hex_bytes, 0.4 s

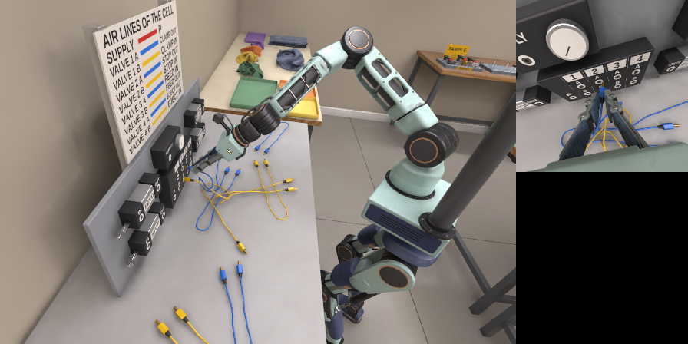R -146 566 718, -70 71 7, 10 0 99, 13. Base. Camera 692, 5 62 78, 100 -8 0

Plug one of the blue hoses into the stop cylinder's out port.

885805876800800800FFF7FC7FD800
